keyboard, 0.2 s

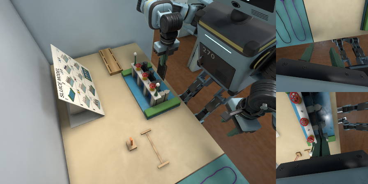R 136 495 576, 0 100 0, 90 0 43, 3. L 359 526 236, 1 100 1, -6 0 100, 48. Base. Camera 757, 1 79 61, 100 -1 0

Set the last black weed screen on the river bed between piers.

R> d5 f12 s26 x3
